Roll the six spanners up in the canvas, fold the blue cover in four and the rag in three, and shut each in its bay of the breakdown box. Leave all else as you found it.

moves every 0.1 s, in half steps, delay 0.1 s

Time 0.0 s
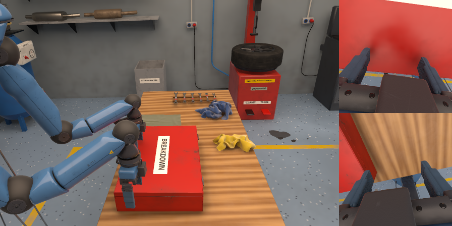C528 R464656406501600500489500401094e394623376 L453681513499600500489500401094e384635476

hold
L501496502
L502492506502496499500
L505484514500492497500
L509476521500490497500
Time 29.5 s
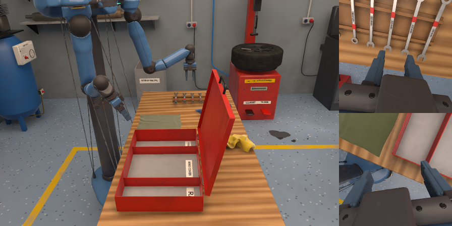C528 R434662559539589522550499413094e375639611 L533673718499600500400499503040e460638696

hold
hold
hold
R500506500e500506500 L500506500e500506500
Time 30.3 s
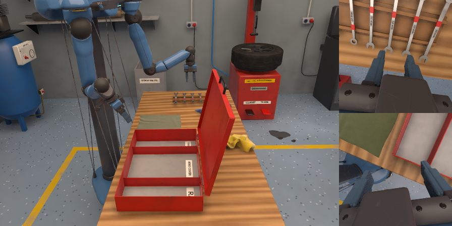C528 R434667560539589522550499413094e375644612 L533678718500600500400500504040e460642697

R500544500e498540501 L500544500e497540500
R500534500e500540497 L500532500e501540502
R500516500e502530496 L500516500e503530500
hold
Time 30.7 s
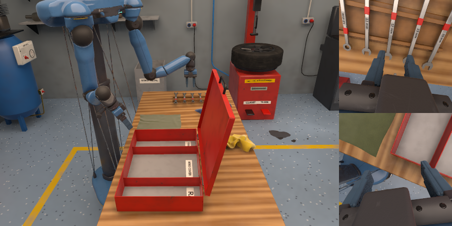C528 R435677560539589522550499413094e375654612 L533688718500600500400500504040e460653697

hold
hold
hold
L481502495500500500503
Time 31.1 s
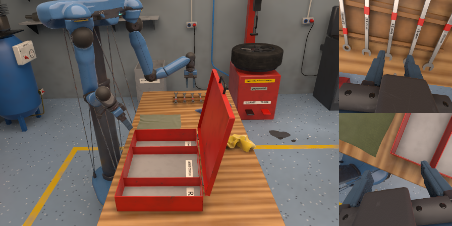C528 R435677560539589522550499413094e375654612 L533688718500600501400500504040e460653697

L461504492500500500495
L447504488
L436504484
L427508481
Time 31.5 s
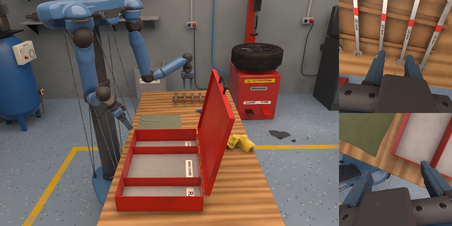C528 R435677560539589522550499413094e375654612 L526689716500600501400500504040e453654695

L420516479
L426534479
L439550484500500500495
L463556491
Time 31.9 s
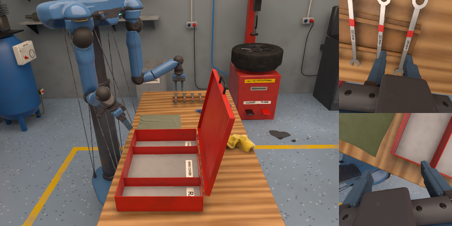C528 R435677560539589522550499413094e375654612 L509693712500600501400500504035e436655690

L485540497
L497516500
L501502502
hold
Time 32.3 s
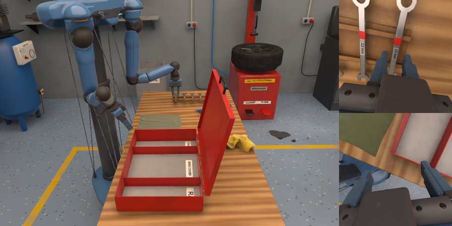C528 R435677560539589522550499413094e375654612 L504702711500600501400500504030e429654688

hold
L500510500501500504503
L502522499502500506500
L502526496501500507500
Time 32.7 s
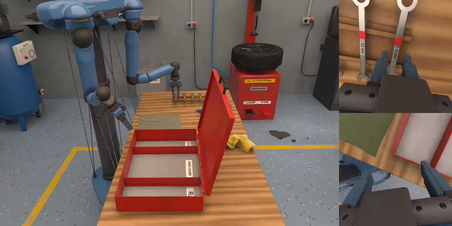C528 R434677560539589522550499413094e375654612 L504703711498600501400498504030e430655688

L502524496501500507496
L502512499501500504500
L500502500
L500500500500500500505
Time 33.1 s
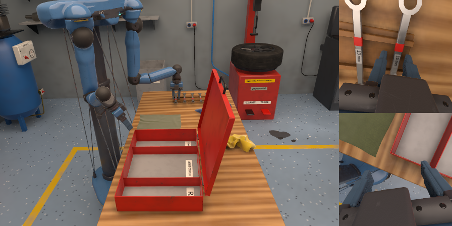C528 R435677560539589522550499413094e375654612 L505707710494600502400494504029e432655689

L500500500500500500495
hold
L500500500500500500495
hold
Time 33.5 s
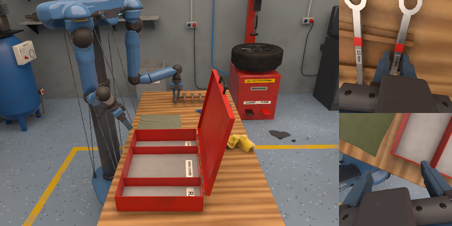C528 R435677560539589522550499413094e375654612 L505707710494600502400494504023e432655689

L500500500500500500495
hold
L498498501500500500495
hold
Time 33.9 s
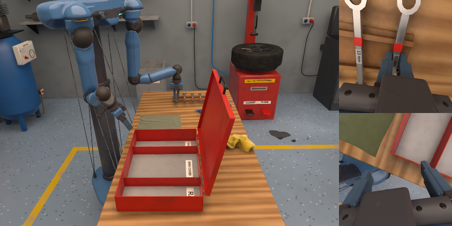C528 R435677560539589522550499413094e375654612 L505707710494600502400494504015e432655689

L500500500500500500495
hold
hold
L505482496
L509464493
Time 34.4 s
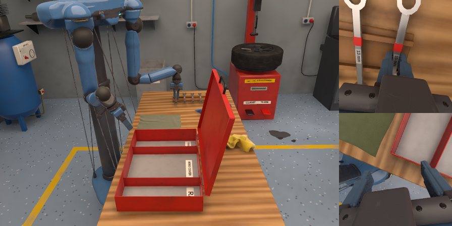C528 R435677560539589522550499413094e375654612 L505707710494600502400494504015e432655689

L517456476
L524454456
L527462434499500498500
L525472415
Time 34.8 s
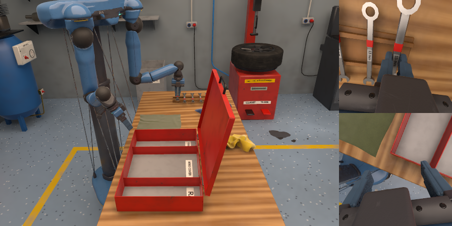C528 R435677560539589522550499413094e375654612 L509698705494600502400494504015e435655690

L515482405
L505490402
L495494402
L486496404499502498500
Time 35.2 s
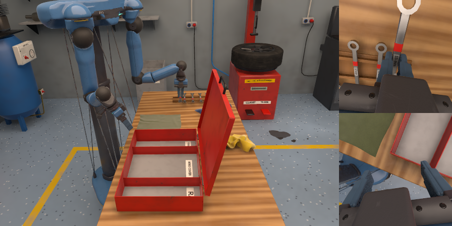C528 R435677560539589522550499413094e375654612 L512694684495600502400495504015e439655691

L480496406
L477498409
L472502412
L470506412
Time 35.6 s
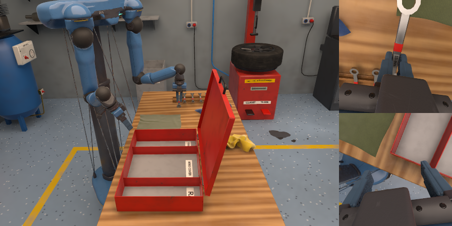C528 R435677560539589522550499413094e375654612 L508693661496600502400496504015e440655691

L468508413
L467508412497500500500
L465508413
L462506413
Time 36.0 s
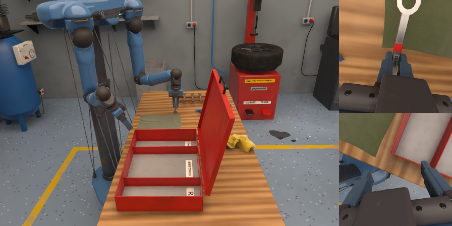C528 R435677560539589522550499413094e375654612 L501695641496600502400496505015e443655689

L457510419500500500500
L454516424
L454526432497502500500
L459534441
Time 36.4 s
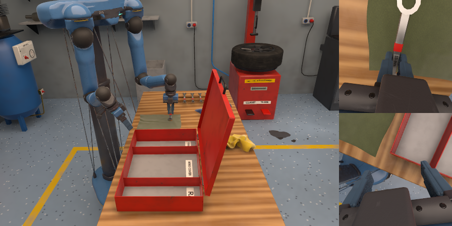C528 R435677560539589522550499413094e375654612 L491698624497600502400497505015e445655684

L468540459
L476544476500500500500
L487540487
L496530495
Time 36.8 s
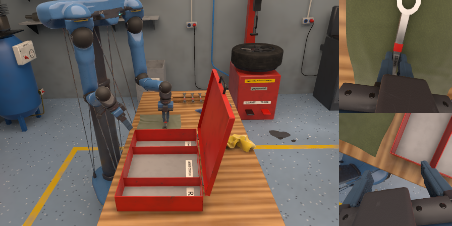C528 R435677560539589522550499413094e375654612 L485707615497600502400497506015e445655683

L499516498
hold
hold
L500500500500500500514
L500500500500500500507
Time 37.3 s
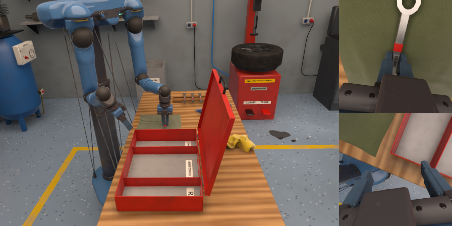C528 R435677560539589522550499413094e375654612 L485710615497600502400497506015e445655683

hold
hold
hold
hold
hold
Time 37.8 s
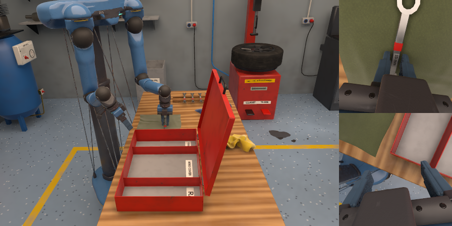C528 R435677560539589522550499413094e375654612 L485710615497600502400497506022e445655683

hold
L502480503
L506462505
L514452515
L523452530
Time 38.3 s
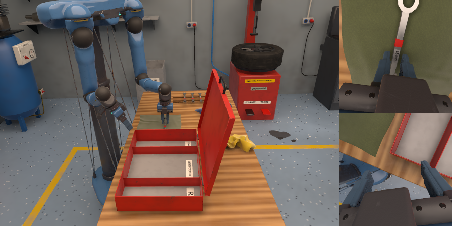C528 R435677560539589522550499413094e375654612 L486705616497600501400497506022e446655683

L533462553500498497500
L544472572
L549480579
L550486580500500500504
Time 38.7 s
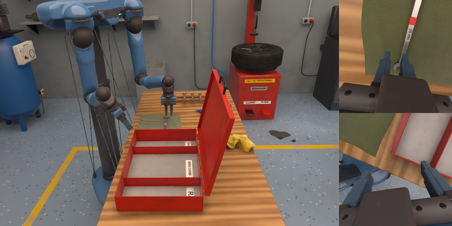C528 R435677560539589522550499413094e375654612 L493697626498600501400498505022e444655686

L551488582
L548492584
L545496584
L544498585
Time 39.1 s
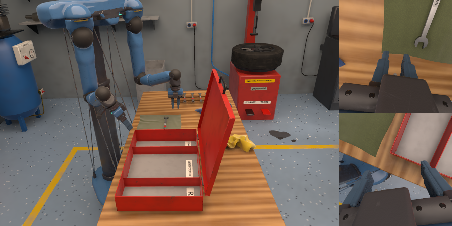C528 R435677560539589522550499413094e375654612 L503695645498600500400498505026e442655690

L543498588
L543498588503500498500
L540500588
L538502587
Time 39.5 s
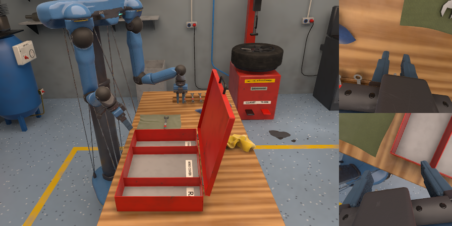C528 R435677560539589522550499413094e375654612 L513694664498600501400498505026e442655691

L532502589
L527502593500498497500
L521504595
L518508595
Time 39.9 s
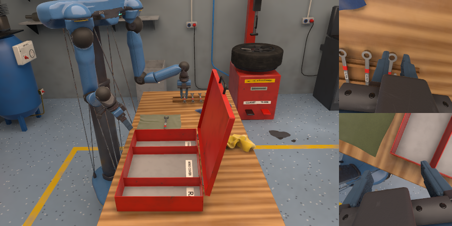C528 R435677560539589522550499413094e375654612 L520694687499600501400499504026e444655691

L513518591
L508528585
L504536563
L501540537
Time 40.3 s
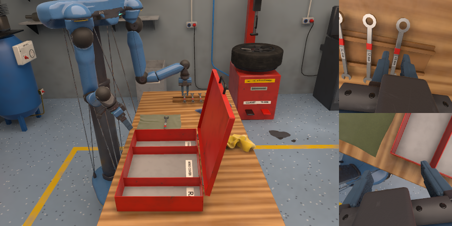C528 R435677560539589522550499413094e375654612 L522698705499600500400499504026e445655692

L498538517
L499530506
L500516500
L500504500
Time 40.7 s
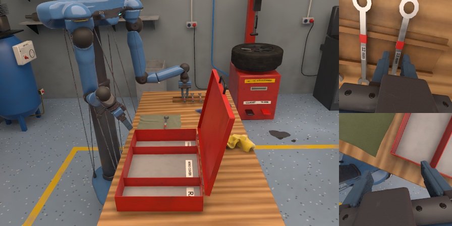C528 R435677560539589522550499413094e375654612 L522706710499600501400499504026e445655692

hold
L500500500500500500495
L500500500
hold
L500498500502500499495
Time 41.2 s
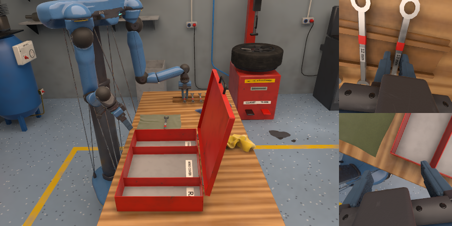C528 R435677560539589522550499413094e375654612 L522707710500600501400499504021e445655692

hold
L500500500500500500495
hold
L498500501500500500496
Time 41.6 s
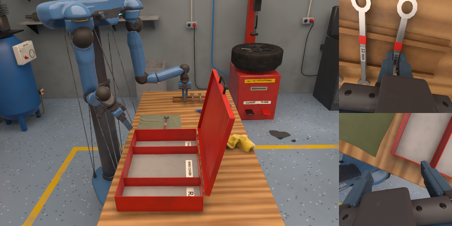C528 R435677560539589522550499413094e375654612 L522707710500600502400500504013e444655692

hold
L500500500
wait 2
L501482494
L503462488
L505454471
L503454449
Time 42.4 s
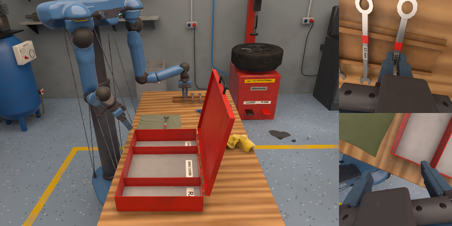C528 R435677560539589522550499413094e375654612 L522703708500600502400500504013e445655692

L498464426
L490476412
L480486406
L472492402
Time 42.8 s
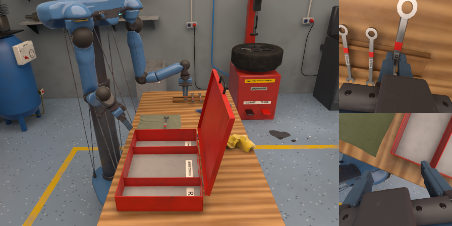C528 R435677560539589522550499413094e375654612 L521694690500600502400500504013e443655691

L468496403
L465496403
L463498404
L460500407497502500500
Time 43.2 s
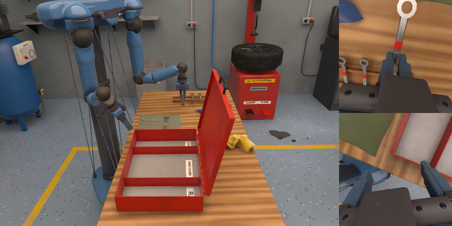C528 R435677560539589522550499413094e375654612 L515693671500600503400500504013e441655691

L458502406
L455504403
L453504404
L452504408
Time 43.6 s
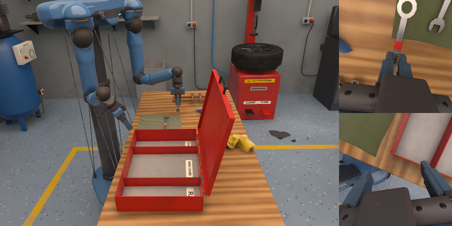C528 R435677560539589522550499413094e375654612 L505694648501600502400501505013e441655690

L452506413
L454508414
L453510417
L453510423498502501500
